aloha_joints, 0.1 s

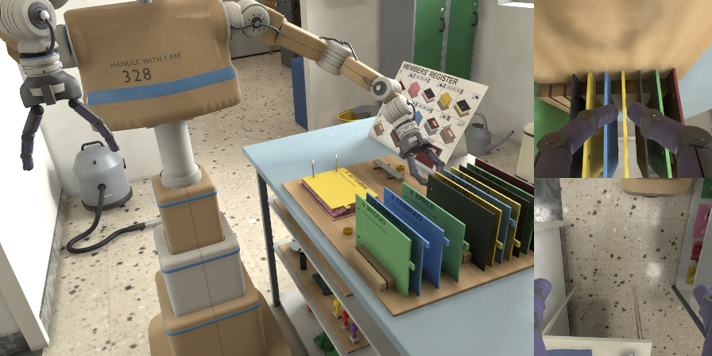R joints 126 8 -126 62 -84 45 45, 472 -217 392, 0 0 -100, 0 100 0, 126, tips 0 -74 146, 0 74 147. L joints -7 60 -4 67 -25 5 -36, 430 621 85, 76 -1 -64, 1 100 0, 7, tips 0 12 146, 0 -12 146. Torso joints 653. Base. Camera 1282 -97 679, -85 25 -46, 33 94 -10
[-0.117, 1.053, -0.068, 1.172, -0.436, 0.096, -0.626, 0.06, 0.000, 0.012, 0.146, 0.000, -0.012, 0.146, 2.203, 0.137, -2.191, 1.074, -1.460, 0.782, 0.781, 1.00, 0.000, -0.074, 0.146, 0.000, 0.074, 0.147, 0.653, 0.000, 0.000, 0.000]

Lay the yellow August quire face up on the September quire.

[-0.127, 1.055, -0.062, 1.176, -0.432, 0.099, -0.624, 0.06, 0.000, 0.011, 0.146, 0.000, -0.012, 0.146, 2.208, 0.143, -2.181, 1.089, -1.462, 0.776, 0.790, 1.00, 0.000, -0.074, 0.146, 0.000, 0.074, 0.147, 0.653, 0.022, 0.000, 0.000]
